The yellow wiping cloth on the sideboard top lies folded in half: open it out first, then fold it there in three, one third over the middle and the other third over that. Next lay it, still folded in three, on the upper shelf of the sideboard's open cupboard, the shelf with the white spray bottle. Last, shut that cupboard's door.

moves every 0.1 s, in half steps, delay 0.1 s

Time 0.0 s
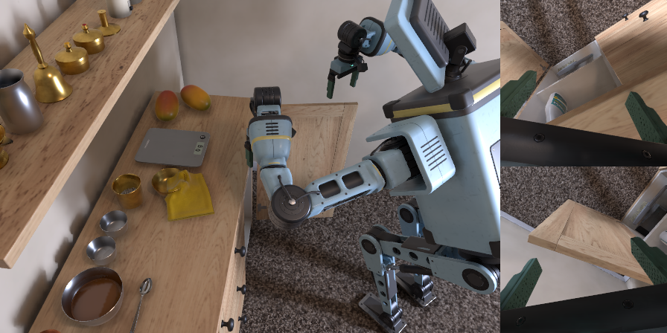C545 R582706551500600500421500439110e649677581 L512715474500600500421500438110e525692405

hold
L499498497500498500500
L494496493500496500500
L489490485500492500500e505476481
L481482478501488503500e508468473
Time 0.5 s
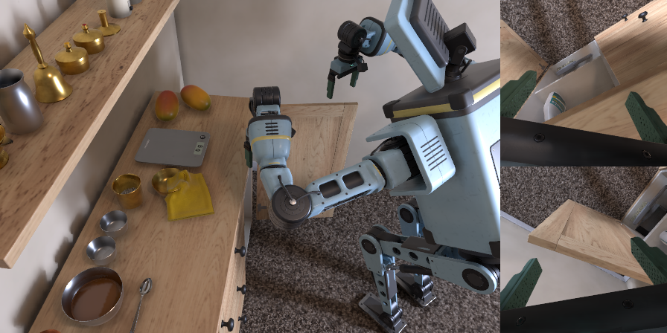C545 R582706551500600500421500439110e649677581 L511714473500600500423500437110e525691404

L473474470501484503500e511470472
L467472464501480503500e513472473
L461468457503476503500
L454466452503472503500
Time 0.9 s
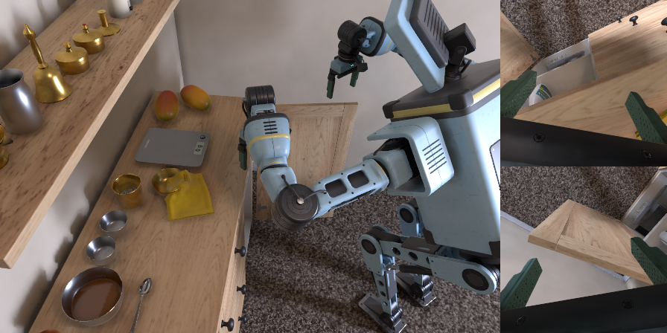C545 R582706551500600500421500439110e649677581 L505709466498600501432499427110e527685398

L451460449501472503500
L452458447500470504500
L454458448500470504500
L459464452503472503500
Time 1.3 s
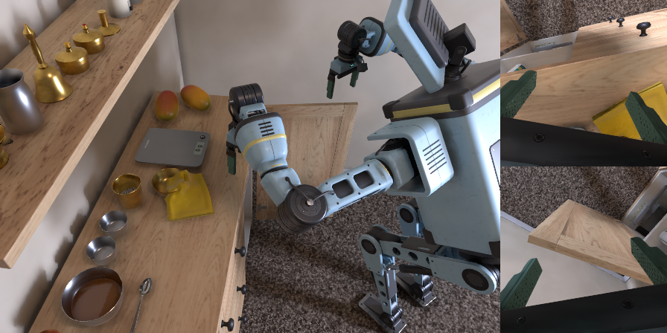C545 R582706551500600500421500439110e649677581 L493699453495600502452499412110e530679393

L459466452503472503500e509480487
L459464450500472504500e508486490
Re498498499 L459464450500474504500e514460486
L460468453501476503500e522436481
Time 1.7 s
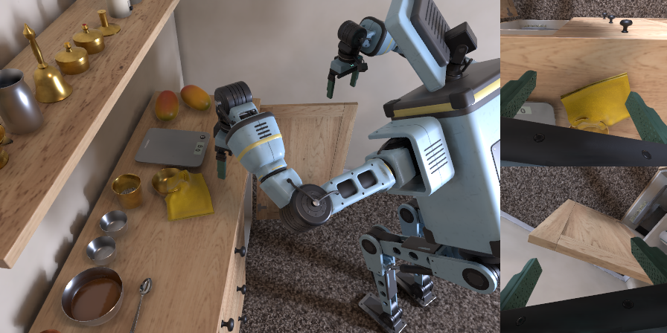C545 R582706551500600500421500439110e649676581 L485692443492600502470500405110e532675390

L458462454500476504500e528418483
L462458460500478504500e525418490
L476472474501484503500e519444496
L484486481501490503500e512466496
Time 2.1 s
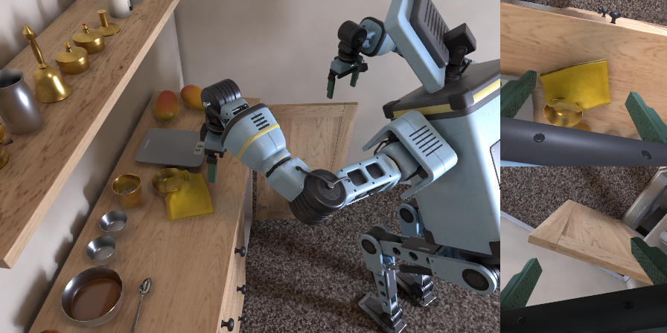C545 R582705551500600500421500439110e649676581 L478685435490600502485500401110e537660388

L490494488499494502500e507482498
Le504492501
hold
L500500500
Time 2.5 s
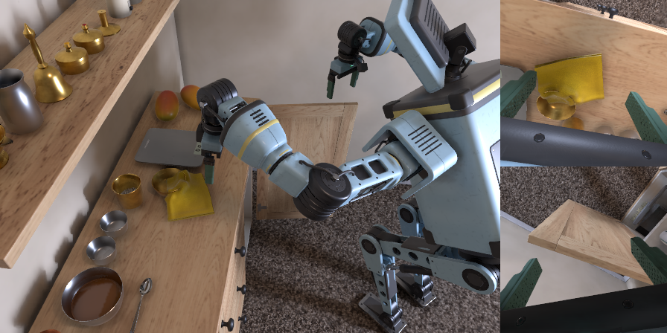C545 R582706551500600500421500439110e649677581 L477684433489599501487500401110e538658388

hold
L500500500500500500460
L498502499500502500460e503492499
L497504501500504500460e504488500
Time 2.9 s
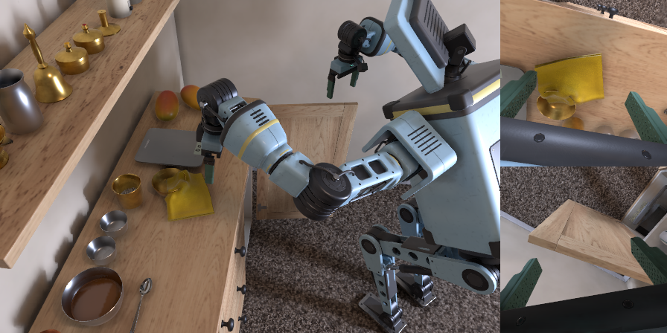C545 R582706551500600500421500439110e649677581 L477684433489599501487500401095e539657388

L497506501500508500460e504488501
L494512504499514497464e501488503
L492514505499516497500e502484505
L490518505498518499500e502486507
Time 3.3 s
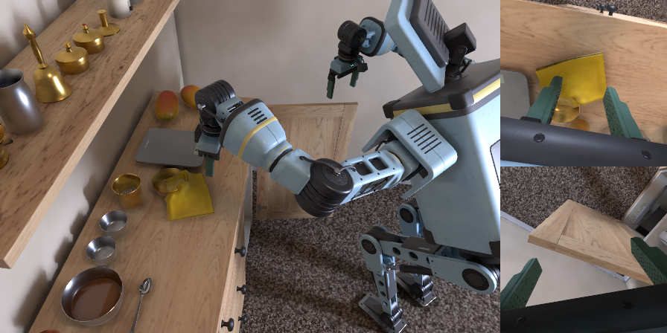C545 R582706551500600500421500439110e649676581 L475686434491600502478500402044e539654388

L490520505498522499500e498498506
L490520505501524498500
L490524505499526497500
L489524506498528499500
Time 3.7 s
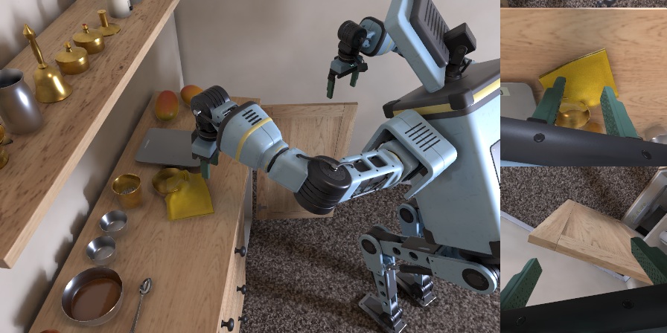C545 R582706551500600500421500439110e649676581 L473691435492600502461499408044e538655390

L486524508498530499500
L484526507499530497500
L484528507497530497500
L484528507499532497500
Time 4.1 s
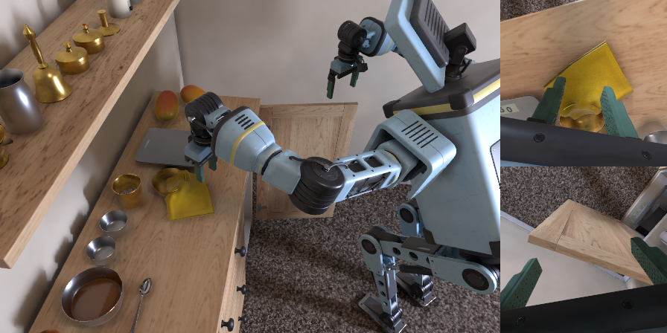C545 R582706551500600500421500439110e649676581 L470697437495600502441499419044e535657392

L484526507498532499500
L484526507498532499500
L485526505499530497500
L487526506499530497500
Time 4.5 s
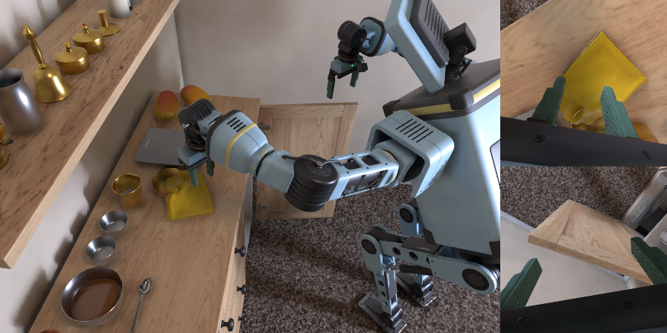C545 R582706551500600500421500439110e649676581 L467703438497600502423499436044e532658395

L486526508498530499500
L486524508498528499500
L487522506498524499500
L488520504499522497500
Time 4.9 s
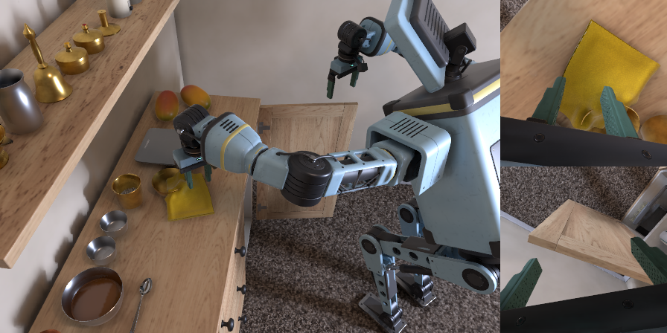C545 R582706551500600500421500439110e649676581 L464708439498600501411499454044e530658399

L490516503499522497500
L492514503498520499500
L494512504500514500500
L495510502500510500500
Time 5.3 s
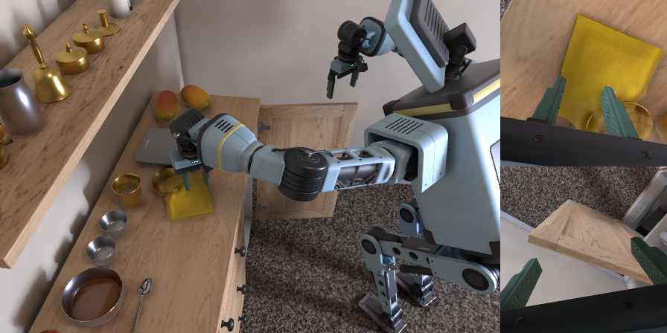C545 R582706551500600500421500439110e649676581 L462711440500600500406500467044e529658401

L497508501500508500500
hold
L500502500500502500500
hold
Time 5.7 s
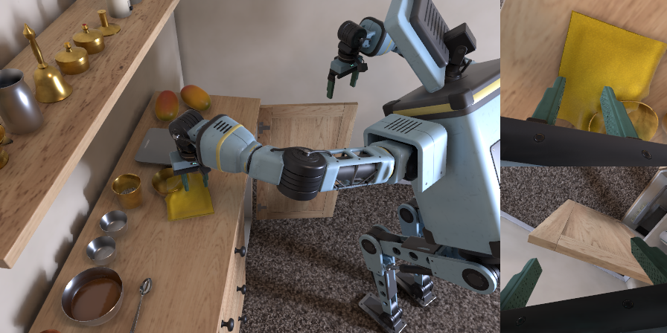C545 R582706551500600500421500439110e649676581 L462712440500600500405500470044e529658402

hold
L500512500
L500526500
L500532500
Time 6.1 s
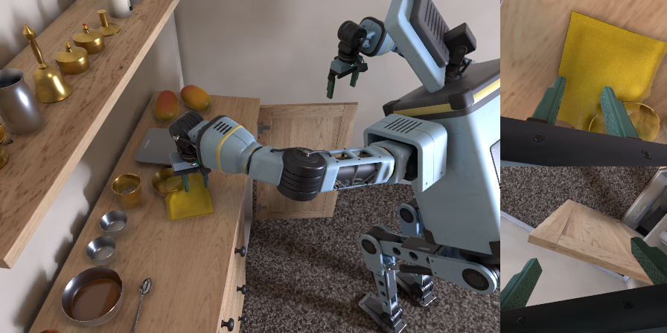C545 R582706551500600500421500439110e649676581 L462715440500600500404500470044e528659402

L500528500
L502520501
L502512501
L500508500
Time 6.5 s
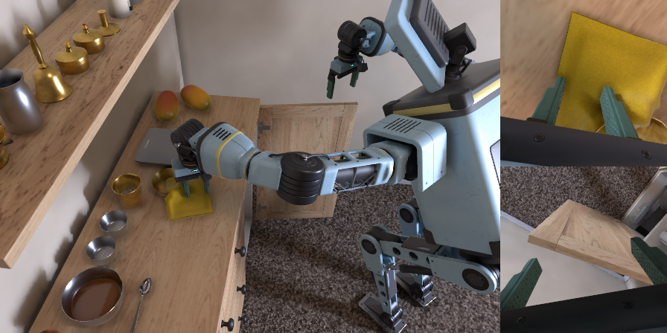C545 R582706551500600500421500439110e649676581 L462720440500600500404500470044e528661401

L500508500
L500508500
L502508501
hold
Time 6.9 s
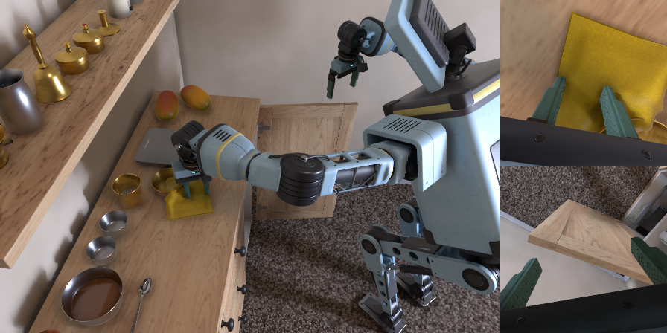C545 R582706551500600500421500439110e649676581 L462721440500600500404500470044e528662401

L500504500
hold
hold
L496502499500500500493
L492502499
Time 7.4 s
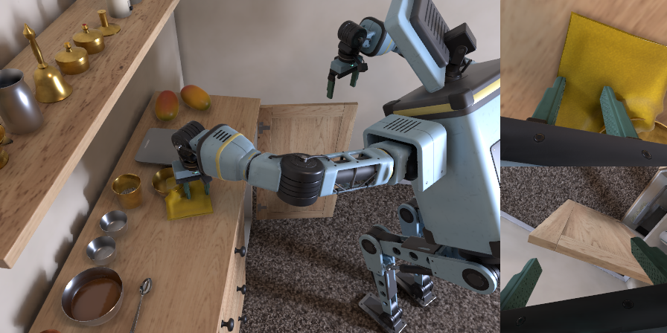C545 R582706551500600500421500439110e649676581 L462721440500600500404500470044e528662401

L494502500
hold
hold
hold
